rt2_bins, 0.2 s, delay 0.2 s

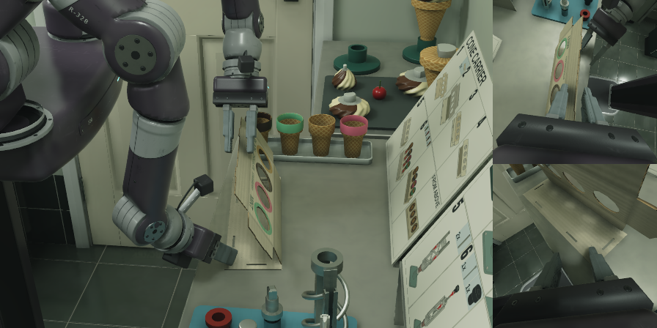R 319 -60 19, 37 60 -71, 86 -51 2, 53. L 349 89 140, 1 -57 -82, -100 -1 0, 28. Base. Camera 491 -1043 777, -10 85 -51, 99 10 -3

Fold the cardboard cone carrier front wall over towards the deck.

0 128 128 128 128 128 128 112 132 128 129 128 155 131 197 128 128 128
